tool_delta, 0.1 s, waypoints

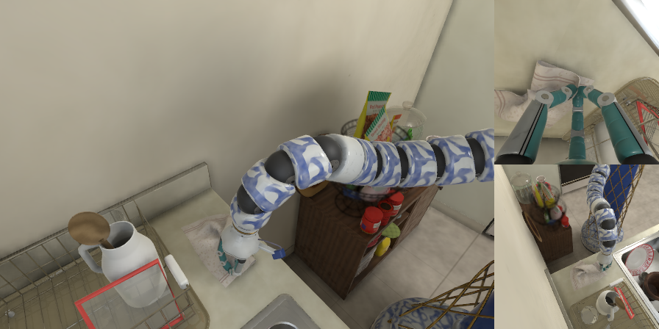R -61 626 361, -25 97 -5, -74 -23 -63, 0, tips 0 -9 148, 4 5 147, -6 6 148. Camera 1573, -2 64 77, 100 4 0

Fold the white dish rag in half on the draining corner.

R501501506499500500542t500531478i468479468m533478467
